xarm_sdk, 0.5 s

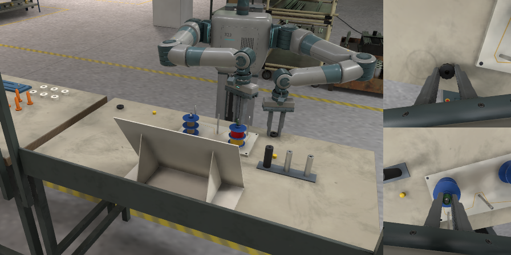R 628 54 132, 0 0 -100, -57 -82 0, 19. L 497 211 18, 0 0 -100, 15 -99 0, 35. Base. Camera 1898 99 787, -86 -16 -48, -20 98 2
right.set_servo_cartesian([628.0, 53.9, 132.0, 180.0, 0.0, -34.7])
right.set_gripper_position(127)
left.set_servo_cartesian([496.5, 211.0, 18.1, 179.8, 0.0, 8.8])
left.set_gripper_position(232)
base.move(0.0, 0.0, 0.0)

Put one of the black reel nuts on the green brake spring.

right.set_servo_cartesian([628.1, 54.0, 125.1, 180.0, 0.0, -36.9])
right.set_gripper_position(218)
left.set_servo_cartesian([496.9, 211.0, 18.1, 180.0, -0.1, 11.9])
left.set_gripper_position(178)
base.move(-0.1, 0.1, 0.0)
